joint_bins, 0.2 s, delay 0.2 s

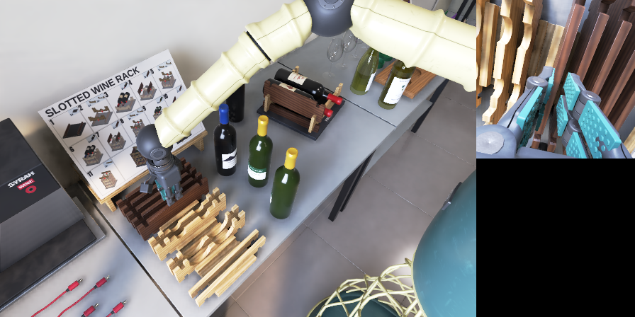R joints 103 -13 44 69 -54 -53 -24, 763 259 926, -1 0 -100, 100 -5 -1, 16. Torso joints 795. Base. Camera 276 491 1708, 43 -46 -77, -73 -68 0

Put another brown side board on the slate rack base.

128 128 128 128 128 128 128 36 128 128 128 128
